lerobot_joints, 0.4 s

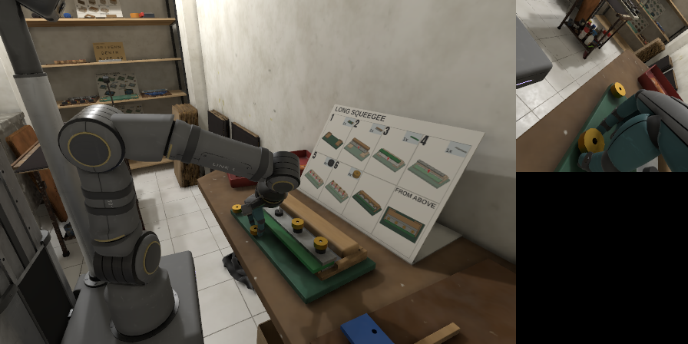R joints -65 -8 -73 117 28 80 -117, 342 36 884, 0 0 -100, -18 98 0, 15, tips 13 19 105, 13 55 106, 6 37 62. Torso joints 387. Base. Camera 204 -505 1280, 24 88 -40, 96 -29 -5
{"j1.pos": -64.9, "j2.pos": -7.7, "j3.pos": -73.3, "j4.pos": 116.8, "j5.pos": 28.2, "j6.pos": 79.6, "j7.pos": -116.5, "grip.pos": 18, "thumb_x.pos": 12.7, "thumb_y.pos": 18.7, "thumb_z.pos": 104.9, "index_x.pos": 12.6, "index_y.pos": 55.1, "index_z.pos": 105.5, "middle_x.pos": 5.5, "middle_y.pos": 36.6, "middle_z.pos": 62.2, "t1.pos": 387.1, "forward.pos": 0.0, "left.pos": 0.0, "turn_left.pos": 0.0}

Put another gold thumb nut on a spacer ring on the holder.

{"j1.pos": -64.1, "j2.pos": -9.4, "j3.pos": -71.7, "j4.pos": 116.0, "j5.pos": 26.8, "j6.pos": 80.2, "j7.pos": -114.6, "grip.pos": 0, "thumb_x.pos": 13.7, "thumb_y.pos": 30.7, "thumb_z.pos": 102.9, "index_x.pos": 13.6, "index_y.pos": 47.4, "index_z.pos": 103.0, "middle_x.pos": 5.6, "middle_y.pos": 36.7, "middle_z.pos": 58.3, "t1.pos": 387.1, "forward.pos": 0.0, "left.pos": 0.0, "turn_left.pos": 0.0}
